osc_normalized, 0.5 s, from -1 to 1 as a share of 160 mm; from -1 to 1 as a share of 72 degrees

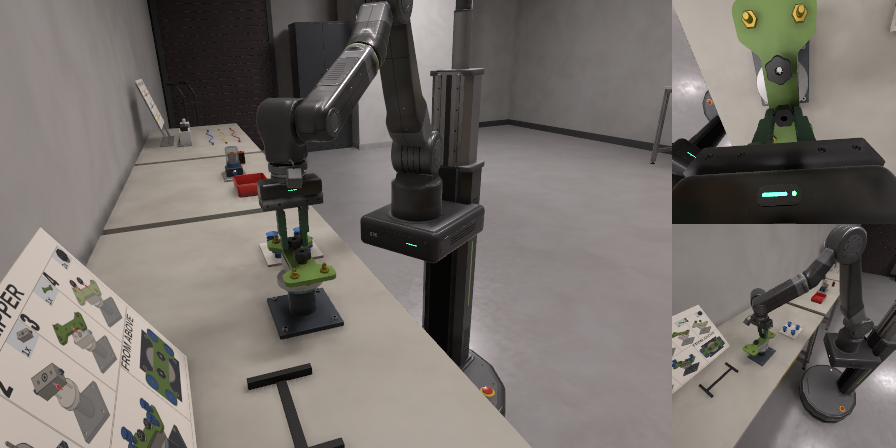R 598 69 1002, 0 0 -100, 86 -50 0, 27. Base. Camera 1111 657 1323, -69 -64 -35, -67 74 -5

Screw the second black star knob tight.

[0.002, -0.003, -0.001, -0.001, 0.000, -0.413, 0.30, 0.000, 0.000, 0.000]
